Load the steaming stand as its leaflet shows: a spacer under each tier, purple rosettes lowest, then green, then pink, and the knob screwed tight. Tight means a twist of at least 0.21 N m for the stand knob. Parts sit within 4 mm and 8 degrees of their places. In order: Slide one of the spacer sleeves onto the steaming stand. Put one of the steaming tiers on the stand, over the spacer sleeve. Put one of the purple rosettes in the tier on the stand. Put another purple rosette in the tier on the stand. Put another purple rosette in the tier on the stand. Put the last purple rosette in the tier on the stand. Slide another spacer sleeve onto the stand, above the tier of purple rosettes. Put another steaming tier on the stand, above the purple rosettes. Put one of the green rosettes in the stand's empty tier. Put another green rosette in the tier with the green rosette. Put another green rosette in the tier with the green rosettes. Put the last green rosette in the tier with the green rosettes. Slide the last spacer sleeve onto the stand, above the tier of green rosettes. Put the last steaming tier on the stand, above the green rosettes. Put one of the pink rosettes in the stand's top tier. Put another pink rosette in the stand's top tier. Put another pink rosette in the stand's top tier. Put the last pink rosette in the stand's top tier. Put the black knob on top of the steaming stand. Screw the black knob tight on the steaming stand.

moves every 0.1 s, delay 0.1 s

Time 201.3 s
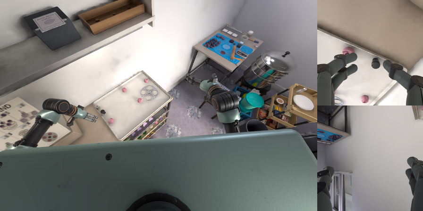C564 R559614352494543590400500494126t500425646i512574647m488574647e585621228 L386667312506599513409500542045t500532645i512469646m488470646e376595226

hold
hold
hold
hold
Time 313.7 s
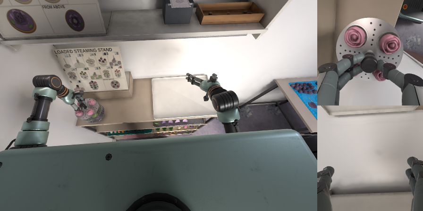C564 R559614352494542590400500494126t500425646i512574647m488574647e585621230 L375654329500600500505500400020t500519645i512482646m488481646e384603250

L499500499500557500500
L499500499500558500500
L499500499500557500500
L499500500500558500500
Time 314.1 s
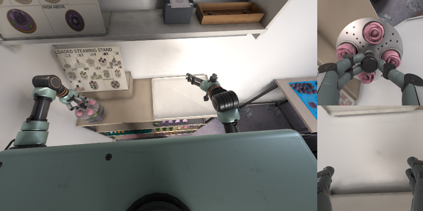C564 R559614352494542590400500494126t500425646i512574647m488574647e585621230 L374654329500600501431500427020t500519645i512482646m488481646e383603250

L499500500500558500500
L500499501500558501500
L500499501500558501500
L500500501500557501500
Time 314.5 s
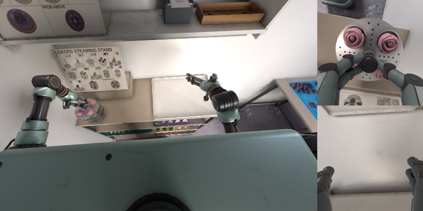C564 R559614352494542590400500494126t500425646i512574647m488574647e585621230 L374654329500600500400500501020t500519645i512482646m488481646e383603250

L501500501500558500500
L501500501500558500500
L501500501501556500500
L502499501501547500500
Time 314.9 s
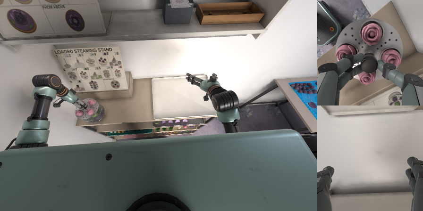C564 R559614353494542590400500494126t500425646i512574647m488574647e585621231 L374654330501600500431500572020t500519645i512482646m488481646e384603251

L502499501501536500500
L502500501500530500500
L502500500500527500500
L502499500501518501500
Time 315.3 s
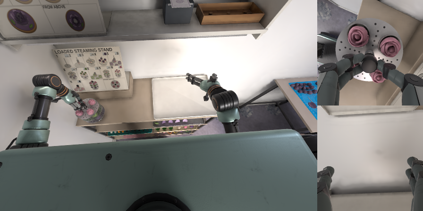C564 R559613353494542590400500494126t500425646i512574647m488574647e585621231 L374654330501600500471501596020t500519645i512482646m488481646e384603252

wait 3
Lt500490496i500509497m500510497
Lt500499500i500501500m500501500
Lt500501500i500499500m500499500
Lt500502500i500497500m500497500
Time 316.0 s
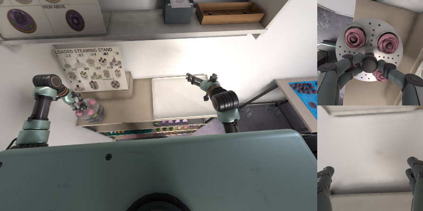C564 R559614353494542590400500494126t500425646i512574647m488574647e585621231 L374654330500600500477500597023t500521645i512481647m488480646e384603251

Lt500503500i500497500m500497500
Lt500506500i500493500m500494500
Li500493500
L500499499500500500500t500504500i500494500
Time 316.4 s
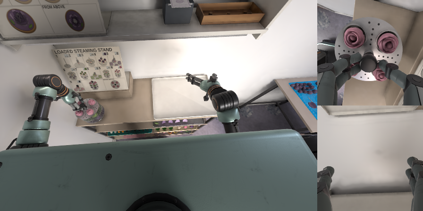C564 R559614352494542590400500494126t500425646i512574647m488574647e585621230 L375654330500600501477500597034t500526645i512474647m488474646e384603251

Li500498500
hold
L501498498i500501500
L502497497
L502497497500494500500
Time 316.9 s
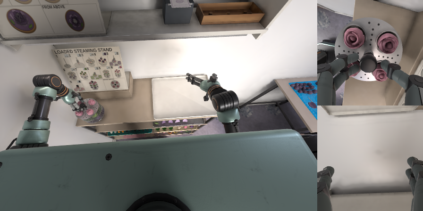C564 R559614352494542590400500494126t500425646i512574647m488574647e585621230 L374654330500600500477500597038t500528645i512472647m488473646e384603250

L501498498500483500500
L500499499500469500500
L500499499500455500500
L501499499500446500500
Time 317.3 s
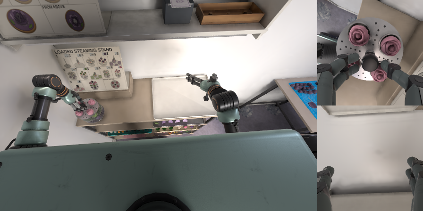C564 R559614352494542590400500494126t500425646i512574647m488574647e585621230 L374654329500600500448500586038t500528645i512473647m488473646e383603250

L501499499500443500500
L501499499500442500500
L501499499500442500500
L501499499500443500500
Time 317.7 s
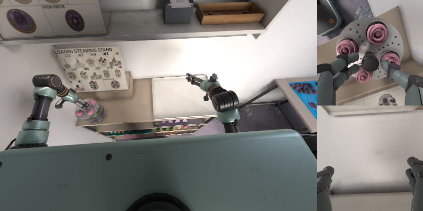C564 R559614352494542590400500494126t500425646i512574647m488574647e585621230 L375654329500600500402500522038t500528645i512473647m488473646e384603250

L501499499500443500500
L500499499500443500500
L500499498500443500500
L500498498500441500500
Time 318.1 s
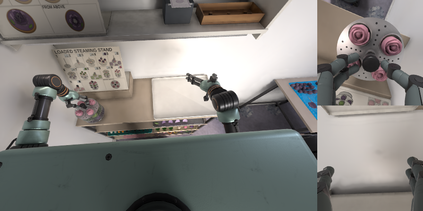C564 R559614352494542590400500494126t500425646i512574647m488574647e585621230 L375654329500600500411500453038t500528645i512473647m488473646e384603251

L501498499500442500500
L501499499501443500500
L501499499501443500500
L501499499500443500500
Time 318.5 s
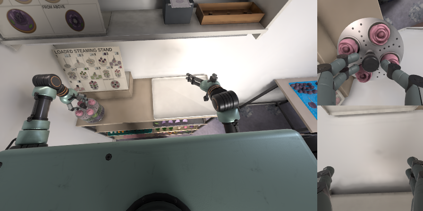C564 R559614352494542590400500494126t500425646i512574647m488574647e585621230 L375654329500600500475500403038t500528645i512473647m488473646e384603250

L501499499500443500500
L501499499500442500500
L500499499500443500500
L500499499500442500500
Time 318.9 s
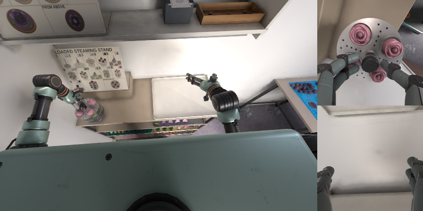C564 R559614352494542590400500494126t500425646i512574647m488574647e585621230 L375654329500600500553500415038t500528645i512473647m488473646e384603250

L501499499500443500500
L501499499500442500500
L501498499500443500500
L501499499500442500500
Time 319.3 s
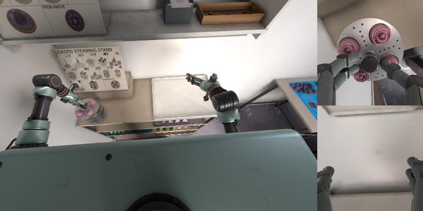C564 R559614352494542590400500494126t500425646i512574647m488574647e585621230 L375654329500600500600500491038t500528645i512473647m488473646e384603251

L501499499500443500500
L501499498500442500500
L501498498500442501500
L500499499500449501500
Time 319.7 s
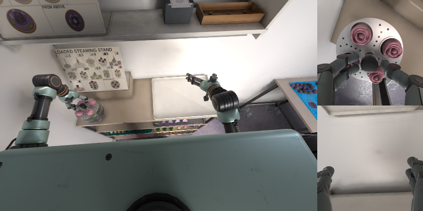C564 R559614352494542590400500494126t500425646i512574647m488574647e585621230 L375654329501600500575500566038t500528645i512473647m488473646e384603250

L501499499500460500500
L501499499500468500500
L501499499500471500500
L500499499500478500500
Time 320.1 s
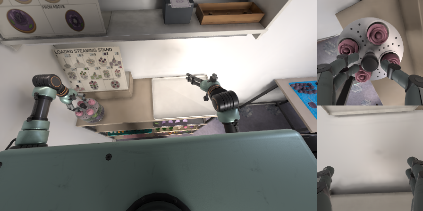C564 R559614352494542590400500494126t500425646i512574647m488574647e585621230 L375654329500600500528500596038t500528645i512473647m488473646e384603250

L500499499501489500500
hold
L501499499500500500500
hold
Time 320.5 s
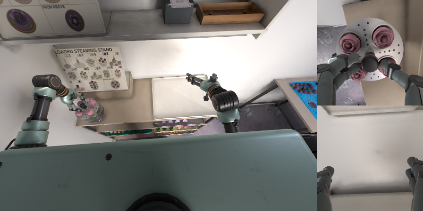C564 R559614352494542590400500494126t500425646i512574647m488574647e585621230 L375654329500600500513500599038t500528645i512473647m488473646e384603250

hold
Lt500496500i500505500m500505500
hold
Lt500496500i500505500
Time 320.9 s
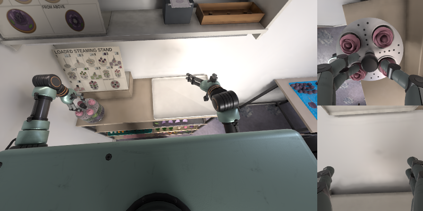C564 R559614352494542590400500494126t500425646i512574647m488574647e585621230 L375654329500600500513500599034t500526645i512475647m488475646e384603250

Lt500496500i500505500m500505500
Lt500496500i500505500
Lt500496500i500505500m500505500
Lt500501500i500502500m500505500
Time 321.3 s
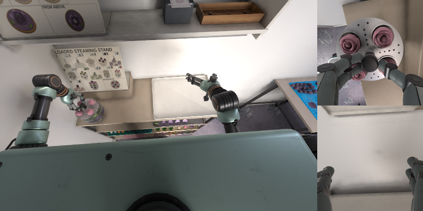C564 R559614352494542590400500494126t500425646i512574647m488574647e585621230 L375654329500600500513500599025t500522645i512480647m488480646e384603250

Lt500499500m500501500
Lt500490497i500508497m500506498
Lt500481493i500514495m500511495
hold
Lm500512496
L501498498500506500500
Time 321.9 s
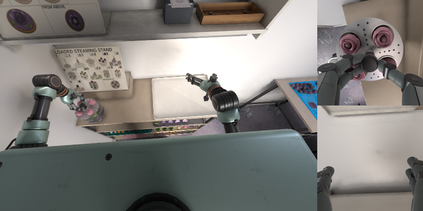C564 R559614352494542590400500494126t500425646i512574647m488574647e585621230 L375654329500600500513500599021t500520645i512482646m488482646e384603250

L501498498500517500500
L501499499500531500500
L501499499500545500500t500483493i500514495m500512496
L501498499501553500500
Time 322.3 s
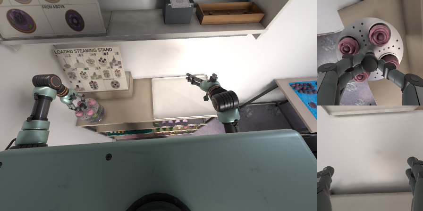C564 R559614352494542590400500494126t500425646i512574647m488574647e585621230 L375654329500600500542500591021t500520645i512482646m488482646e384603250

L500499499501558500500
L500499499500557500500t500481492i500516494m500514495
L500499499500558500500
L501499499500558500500t500478491i500517494m500516494
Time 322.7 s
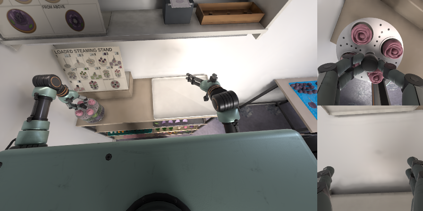C564 R559614352494542590400500494126t500425646i512574647m488574647e585621230 L375654329500600500595500532021t500520645i512482646m488482646e384603251

L500499499501557500500t500477490i500518493m500517494
L500499500501558500500
L500499500500558500500
L501499500500557500500
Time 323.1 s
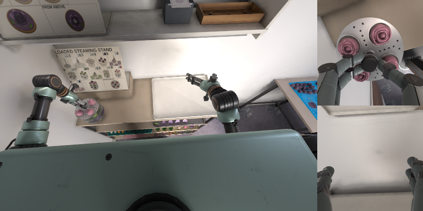C564 R559614352494542590400500494126t500425646i512574647m488574647e585621230 L374654329500600500588500453020t500520645i512482646m488483646e384603251

L501499500500557500500
L501499500500558500500
L501499500500558500500
L501499500500558500500
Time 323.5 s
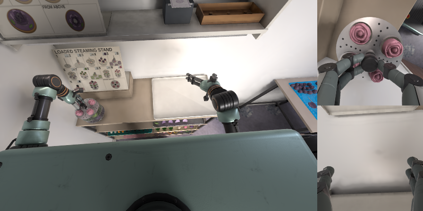C564 R559614352494542590400500494126t500425646i512574647m488574647e585621230 L375654329500600500537500407020t500520645i512482646m488483646e384603251

L501499500500557500500
L502499500500557500500
L502499500500557499500
L502499500500558499500
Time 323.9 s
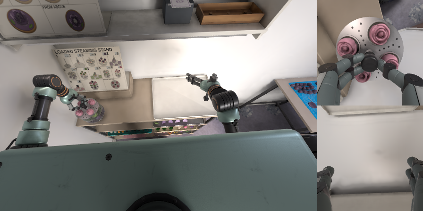C564 R559614352494542590400500494126t500425646i512574647m488574647e585621230 L374654329500600500448500415020t500520645i512482646m488483646e384603251

L502499500500557500500
L502499499501557500500
L502499499500558500500
L502499499500558500500
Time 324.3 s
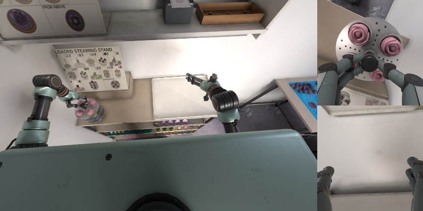C564 R559614352494542590400500494126t500425646i512574647m488574647e585621230 L374654329500600500402500478020t500520645i512482646m488483646e384603250

L502499499500559500500
L502499499500557500500
L502499499500557500500
L502499499500550500500
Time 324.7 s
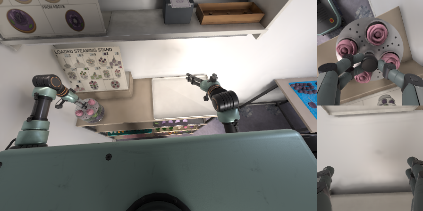C564 R559614352494542590400500494126t500425646i512574647m488574647e585621230 L374654329500600500418500557020t500520645i512482646m488483646e384603250

L502499498500540500500
L502499498500532500500
L501499498500530500500
L501499498500523500500
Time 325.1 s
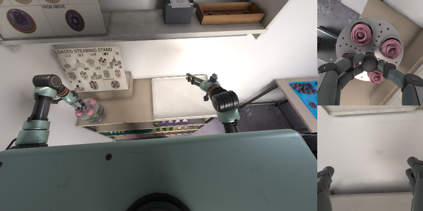C564 R559614352494542590400500494126t500425646i512574647m488574647e585621230 L375654329500600500460500592020t500520645i512482646m488483646e384603250

L501499498500512500500
hold
hold
Lt500483493i500513495m500513495
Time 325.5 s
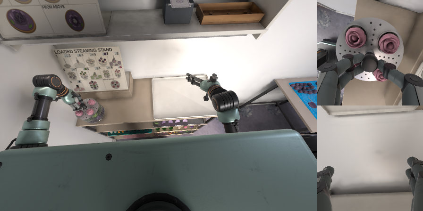C564 R559614352494542590400500494126t500425646i512574647m488574647e585621230 L375654329500600500475500597020t500520645i512482646m488483646e384603250

Lt500494498i500505499m500504499
Lt500501500i500499500m500499500
Lt500502500i500498500m500498500
Lt500502500i500496500m500497500
L501500499t500503500i500496500m500496500
Lt500506500i500493500m500492500
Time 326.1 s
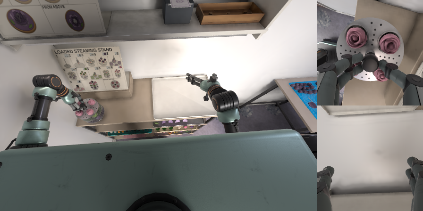C564 R559614352494542590400500494126t500425646i512574647m488574647e585621230 L375654329500600500475501597028t500524645i512478647m488479646e384603250

Lt500506500
Lt500503500
hold
Lt500499500
L501498499
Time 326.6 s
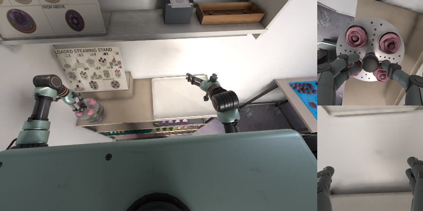C564 R559614352494542590400500494126t500425646i512574647m488574647e585621230 L375655329500600500475501597039t500529645i512473647m488473646e384603250

L501497499501498500500
L500498499501489500500
L500499499500476500500
L500499499500461500500
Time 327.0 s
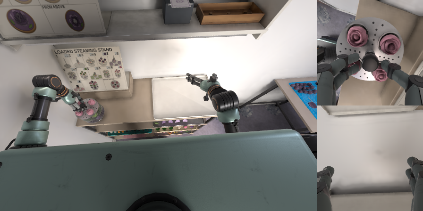C564 R559614352494542590400500494126t500425646i512574647m488574647e585621230 L374654329501600500460500592038t500528645i512473647m488473646e384603250

L501498499500450500500
L501499499500445500500
L501499499500443500500
L501499499500442500500
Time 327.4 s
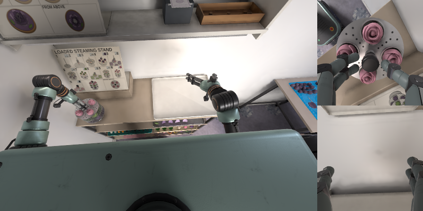C564 R559614352494542590400500494126t500425646i512574647m488574647e585621230 L375654329500600500409500540038t500528645i512473647m488473646e384603250

L501499499500442500500
L501499499500442500500
L501499499500442500500
L500498499500442500500
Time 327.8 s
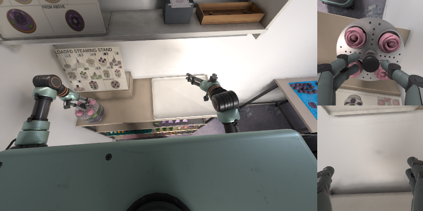C564 R559614352494542590400500494126t500425646i512574647m488574647e585621230 L375654329500600500408500461038t500528645i512473647m488473646e384603250

L500499499500443500500
L500499499500443500500
L501499499500442500500
L501498499500442500500
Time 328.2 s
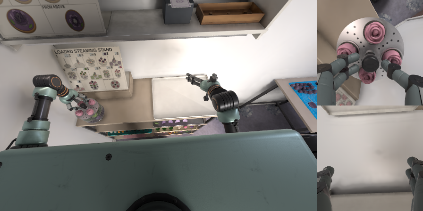C564 R559614352494542590400500494126t500425646i512574647m488574647e585621230 L374654329500600500456500410038t500528645i512473647m488473646e384603250

L501499499500443500500
L501499499500444500500
L501499499500442500500
L501499499500443500500
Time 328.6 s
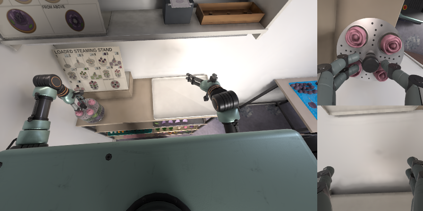C564 R559614352494542590400500494126t500425646i512574647m488574647e585621230 L375654329500600500535500406038t500528645i512473647m488473646e384603251

L500499498500443500500
L500499498501443500500
L500499499501442500500
L501499499500444500500
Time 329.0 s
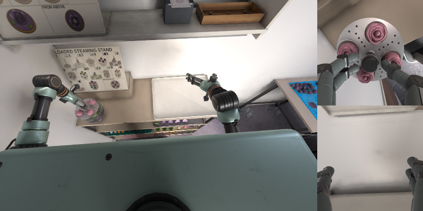C564 R559614352494542590400500494126t500425646i512574647m488574647e585621230 L374654329500600500595500470038t500528645i512473647m488473646e383603250

L501498499500442500500
L501498499500442500500
L501499499500443500500
L501499499500443500500
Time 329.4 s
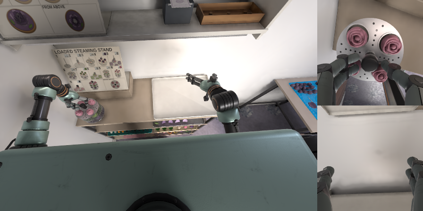C564 R559614352494542590400500494126t500425646i512574647m488574647e585621230 L374654329500600500592500540038t500528645i512473647m488473646e383603250

L501499499500444500500
L501499499500453500500
L501499499500465500500
L501499499500470500500
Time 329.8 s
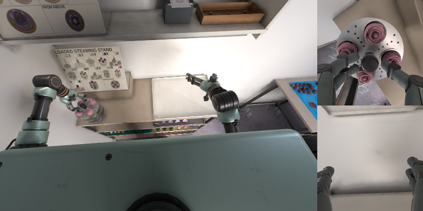C564 R559614352494542590400500494126t500425646i512574647m488574647e585621230 L375654329500600500538500592038t500528645i512473647m488473646e384603250

L500499499500473500500
L500499499500483500500
L501498499500493500500
L501498499
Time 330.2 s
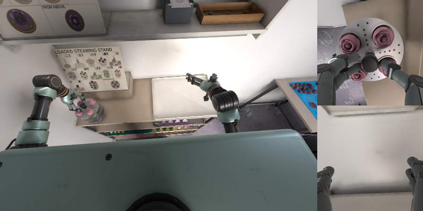C564 R559614352494542590400500494126t500425646i512574647m488574647e585621230 L374654329500600500514500599038t500528645i512473647m488473646e384603250

hold
Lt500496500i500504500m500504500
Lt500495500i500505500m500505500
Lt500495500i500505500
Lt500495500i500505500m500505500
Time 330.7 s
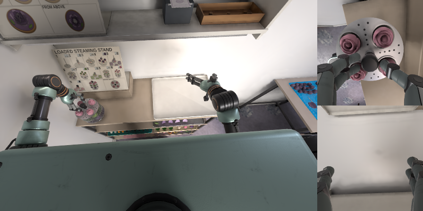C564 R559614352494542590400500494126t500425646i512574647m488574647e585621230 L375654329500600500513500599031t500525645i512476647m488476646e384603250

Lt500495500i500505500m500505500
Lt500499500i500505500m500505500
Lt500501500i500502500m500505500
Lt500498500m500501500
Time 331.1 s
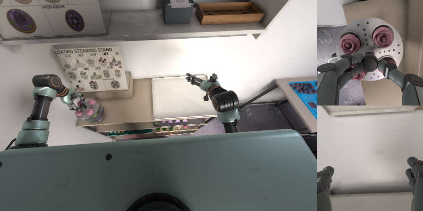C564 R559614352494542590400500494126t500425646i512574647m488574647e585621230 L375654329500600500513500599025t500523646i512481647m488481647e384603250

Lt500488497i500507498m500506498
Lt500479492i500514495m500512495
L501500499500502500500t500475489i500518493m500517493
L501499498500512500500
L500499498500524500500i500519492m500517493
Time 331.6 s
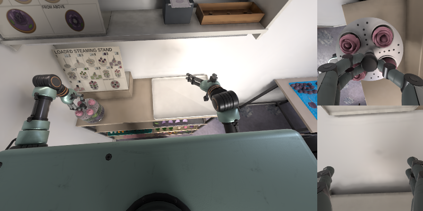C564 R559614352494542590400500494126t500425646i512574647m488574647e585621230 L375654329500600500519500598020t500520645i512481647m488482646e384603250

L500499498500538500500
L500499498500550500500i500519493m500517494
L500499499501557500500
L500499499501558500500
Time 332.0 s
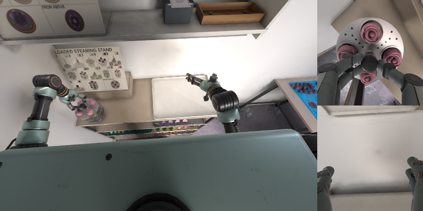C564 R559614352494542590400500494126t500425646i512574647m488574647e585621230 L375654329501600500574500567020t500520645i512482646m488483646e383603250

L500499499501558500500t500479491i500517494m500515495
L500499499500557501500t500481492i500515495m500513495
L500499500500557500500t500479491i500516494m500514495
L500499500500559500500t500482493i500514495m500512496
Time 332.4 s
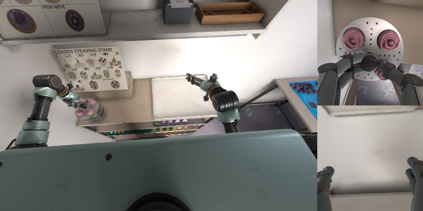C564 R559614352494542590400500494126t500425646i512574647m488574647e585621230 L375654329500600500600500503021t500520645i512482646m488483646e384603250

L500499500500558500500t500480491i500516494m500514495
L500499500501557500500t500477490i500518493m500516494
L501500500500557500500t500476489m500517493
L501500500500558500500i500519493
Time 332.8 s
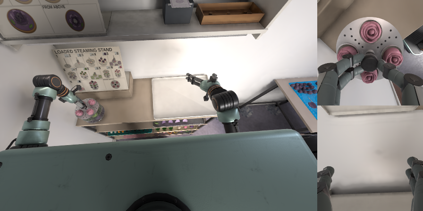C564 R559614352494542590400500494126t500425646i512574647m488574647e585621230 L374654329500600500562500422020t500520645i512482646m488483646e384603251

L501499500500557500500
L501499500500558499500
L502500500500557499500
L502500500500557500500
